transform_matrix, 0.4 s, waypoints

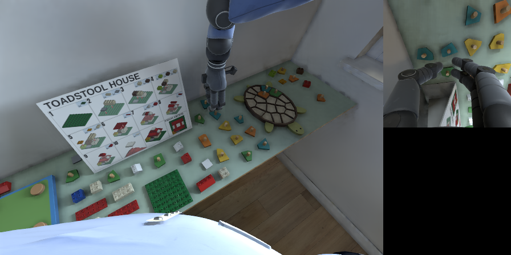R 630 43 90, 0 -1 -100, -86 -51 0, 18, tips 0 -21 177, 15 20 178, -15 20 178. Base. Camera 127 13 613, 56 13 -82, 22 -97 0
matrix: 0.508 -0.862 0.002 0.630 -0.862 -0.508 -0.007 0.043 0.007 0.002 -1.000 0.090; gripper: 0.018; thumb: 0.000 -0.021 0.177; index: 0.015 0.020 0.178; middle: -0.015 0.020 0.178
base: 0.000 0.000 0.000

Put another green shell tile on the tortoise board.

matrix: 0.569 -0.822 0.000 0.595 -0.822 -0.569 -0.005 0.090 0.004 0.002 -1.000 0.076; thumb: 0.000 -0.022 0.176; index: 0.015 0.019 0.178
